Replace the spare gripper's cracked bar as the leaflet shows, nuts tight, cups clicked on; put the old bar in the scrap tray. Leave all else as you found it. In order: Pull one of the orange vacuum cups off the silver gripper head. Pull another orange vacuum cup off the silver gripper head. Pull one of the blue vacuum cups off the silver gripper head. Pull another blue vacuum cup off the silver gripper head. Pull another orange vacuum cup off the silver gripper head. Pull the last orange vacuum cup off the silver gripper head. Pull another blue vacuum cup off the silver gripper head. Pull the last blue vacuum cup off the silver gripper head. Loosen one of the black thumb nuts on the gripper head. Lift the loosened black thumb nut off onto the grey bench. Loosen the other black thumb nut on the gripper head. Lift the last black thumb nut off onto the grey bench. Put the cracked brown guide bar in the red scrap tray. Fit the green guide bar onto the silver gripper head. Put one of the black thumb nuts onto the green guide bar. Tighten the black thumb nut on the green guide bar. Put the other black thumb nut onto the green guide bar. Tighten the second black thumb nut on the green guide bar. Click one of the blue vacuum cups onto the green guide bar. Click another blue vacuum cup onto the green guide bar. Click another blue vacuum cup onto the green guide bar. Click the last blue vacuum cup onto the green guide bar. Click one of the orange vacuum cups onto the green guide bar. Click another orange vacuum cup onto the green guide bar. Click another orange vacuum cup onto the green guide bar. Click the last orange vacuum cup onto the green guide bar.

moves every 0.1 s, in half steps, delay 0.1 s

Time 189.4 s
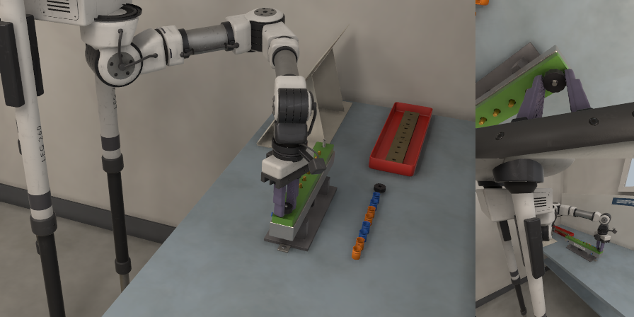C528 R527675512500600499426499433028e518607602

hold
R502502500502502498500
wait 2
R502502500502500498514
R502502500502500498508
hold
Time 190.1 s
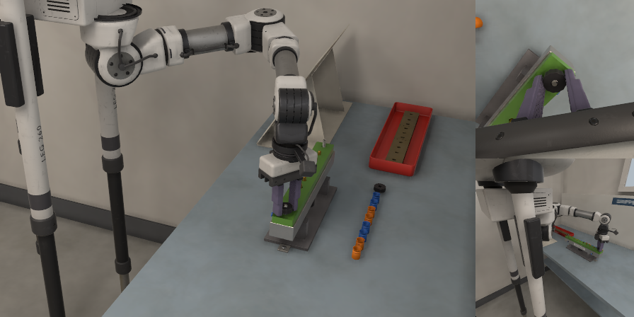C528 R527675512499600499416499446028e518607602

hold
R500500500502496500500
R500498500500462500500
R500498500500420500500
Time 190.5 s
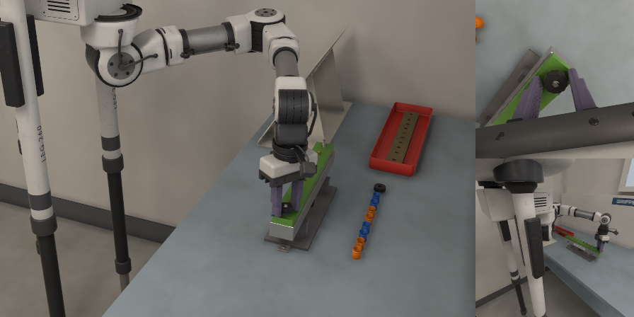C528 R528675512500600500416500446036e518606601

R500498500498392500500e500498498
R500498500498384500500
R500500500498384498500
R500500500500384498500
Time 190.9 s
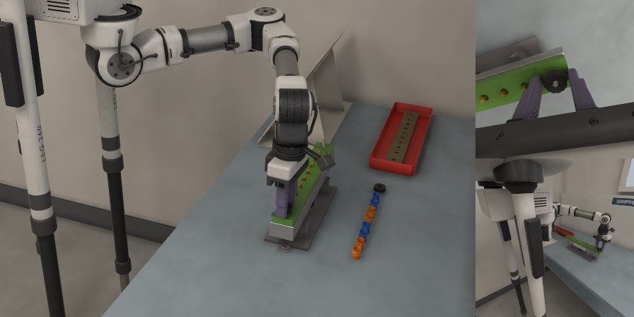C528 R528675512500600500465500406036e518606601

R500500500500384500500
R500500500498382500500
R500500500498382500500
R500500500498382500500e500498500
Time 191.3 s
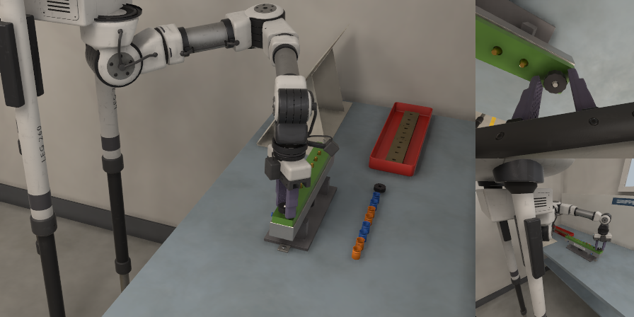C528 R528675512500600500543500410036e518604601

R500500500498384500500
R500500500498384500500
R500500500500384500500
R500500500500382500500
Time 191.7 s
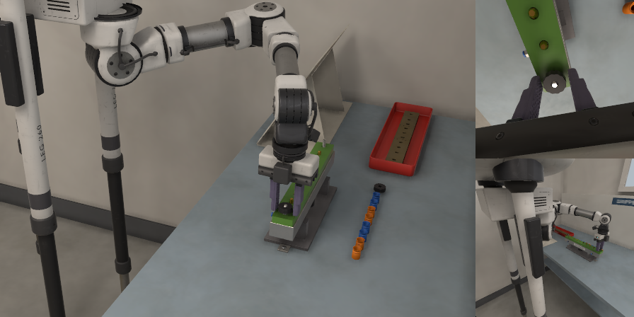C528 R528675512500600500595500469036e518603601

R500500500498382500500
R500500500498382498500
R500500500498384498500
R500500498500384500500
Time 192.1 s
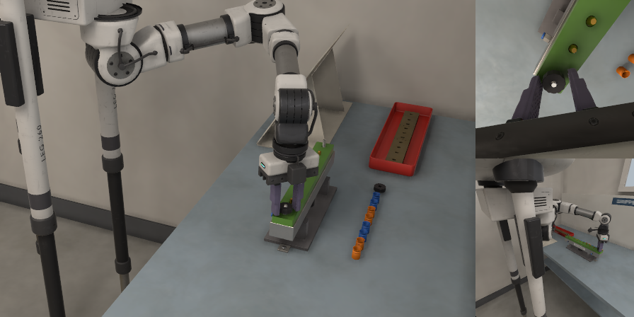C528 R528675512500600500588500547036e518600600

R500500500500384500500
R500500500498382500500
R498500500498382500500
R500500500498382500500e498492500
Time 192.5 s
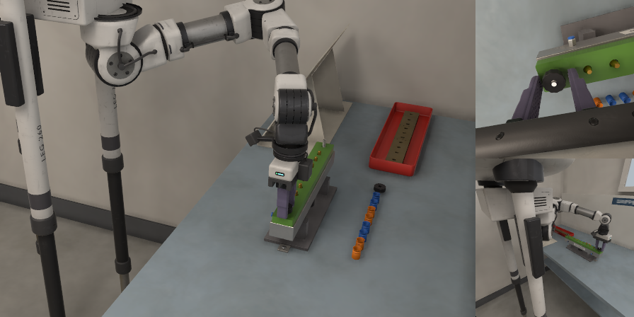C528 R528675512500600500527500596036e517597600

R500500500500384500500
R500500500500384500500
R500498500500384500500
R500500500498386498500
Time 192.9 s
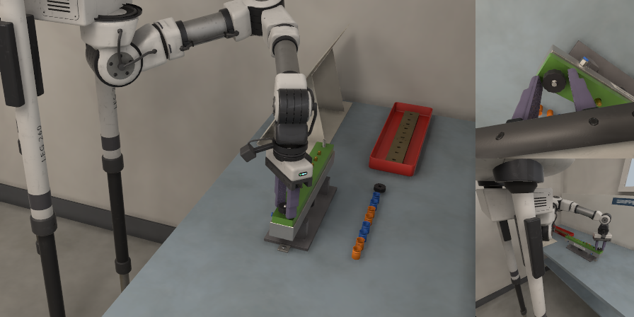C528 R528675512500600500449500586036e517595599

R500500500498418500500
R500500500500462500500
hold
hold
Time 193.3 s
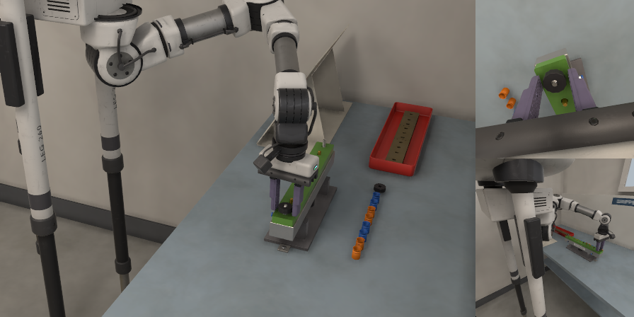C528 R528675512500600500411500546036e517592598

R500500500500500500463
hold
hold
hold
hold
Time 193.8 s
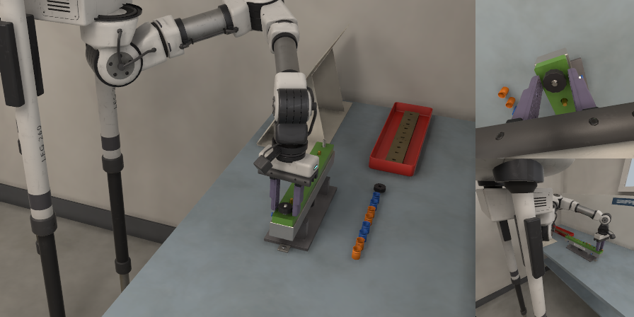C528 R528675512500600500411500545031e517592598

hold
R500500500500504500500
R500500500500536500500
R502500500500580500500
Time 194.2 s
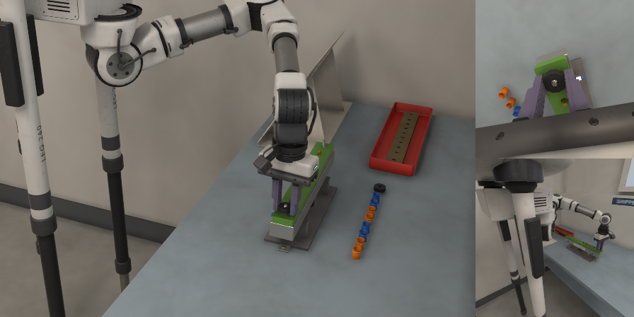C528 R528675512500600500412500548027e517592598

R502502500500608500500
R500502500500616500500e503524505
R500502502502616500500
R500502502502618500500
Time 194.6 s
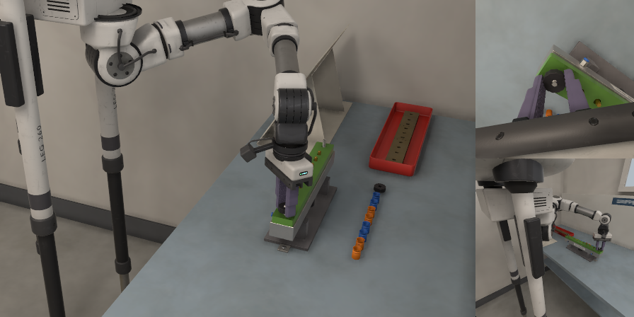C528 R528675512500600500466500594027e517595599

R500502502502618500500
R500502502502618500500
R500502502502616500500
R500502502504616497500
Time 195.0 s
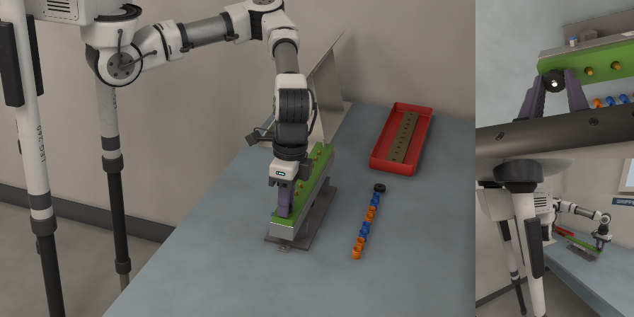C528 R528675512499600499544501590027e517598600

R500502502504616497500
R500502502504618497500e502514502
R500502502504618499500
R500502502504618497500
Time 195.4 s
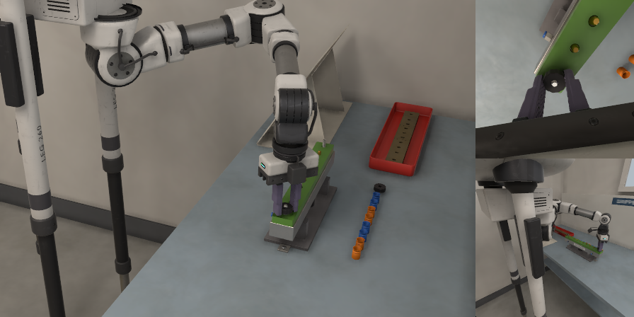C528 R528675512499600499595501530027e518601601

R502502502504616497500
R502502502504616497500
R502502502502618498500
R502502502502618498500
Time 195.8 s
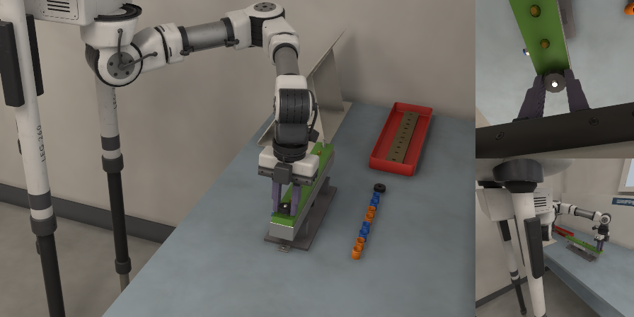C528 R528675512499600499588501453027e518603601

R502502502502618498500
R502502502502616498500
R502502502502616498500e501514504
R502502502501618496500
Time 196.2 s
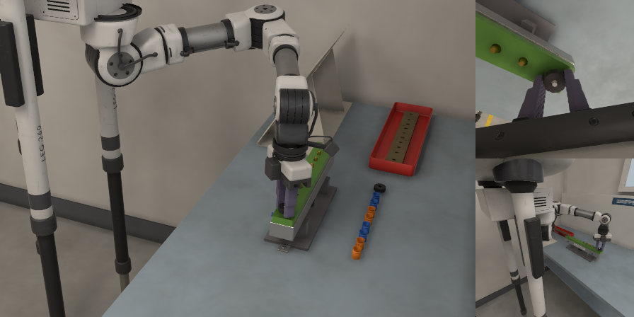C528 R527675512499600500527500404027e518604601

R502502502501618496500
R502502502502618498500
R502502502502616498500
R502502502502614498500
